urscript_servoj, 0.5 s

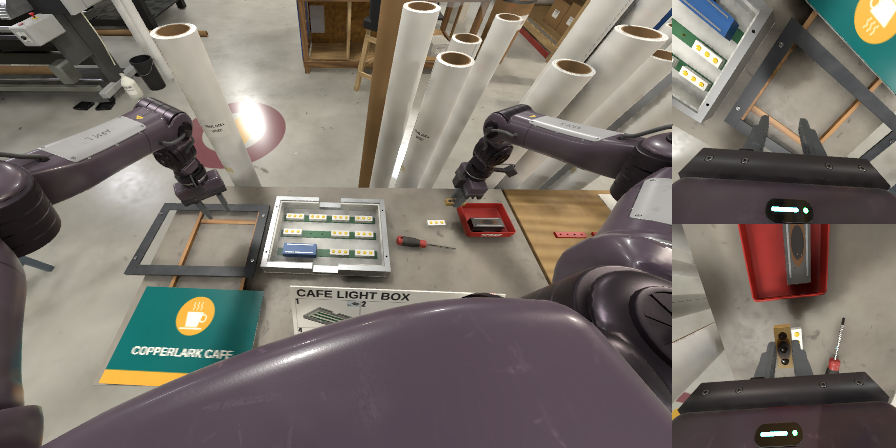R joints 89 71 -112 68 -68 8 18, 457 -550 989, 0 0 -100, -95 31 0, 21. L joints 93 17 -116 49 -77 22 137, 606 200 1037, -10 -3 -99, -25 97 0, 42. Torso joints 887. Base. Head -17 57. Camera 124 -23 1584, 51 -16 -84, -30 -96 0
servoj([1.5519, 1.2313, -1.9586, 1.1937, -1.1870, 0.1424, 0.3106]) # right
rq_move(206) # right
servoj([1.6210, 0.3048, -2.0199, 0.8562, -1.3359, 0.3925, 2.3845]) # left
rq_move(157) # left
set_torso([0.887])
set_base([0.000, 0.000, 0.0000])
set_head([-0.2997, 0.9984])

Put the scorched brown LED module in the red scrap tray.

servoj([1.4585, 1.1450, -2.0116, 0.7456, -1.1464, 0.3595, -0.0008]) # right
rq_move(254) # right
servoj([1.6218, 0.3048, -2.0204, 0.8545, -1.3371, 0.3943, 2.3827]) # left
set_base([0.000, 0.000, 0.0002])
